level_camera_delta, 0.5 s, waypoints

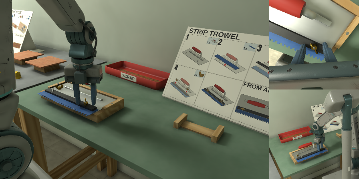R -158 340 681, 0 100 0, 100 0 -9, 42. Base. Camera 396, 1 40 92, 100 -1 0

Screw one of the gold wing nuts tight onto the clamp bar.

R500500500500392500500
